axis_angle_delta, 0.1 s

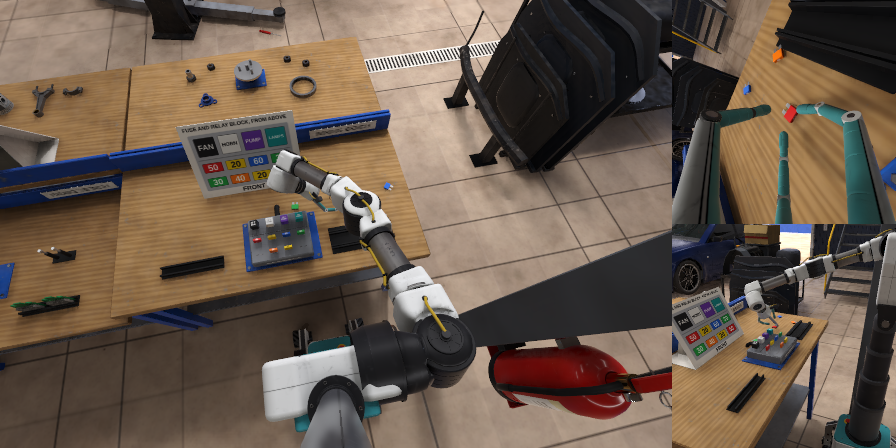R 626 -145 47, 0 -75 -66, -1 66 -75, 46, tips 0 -29 199, 25 14 199, -26 14 199. Base. Camera 37 -12 1139, 40 -7 -91, -18 -98 0

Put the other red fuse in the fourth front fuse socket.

position: 0.0 0.2 -0.3; rotation: -0.98 -0.19 0.09 1.8; gripper: 4.6; thumb: 0.0 0.0 0.0; index: 0.0 0.0 0.0; middle: 0.0 -0.1 0.0
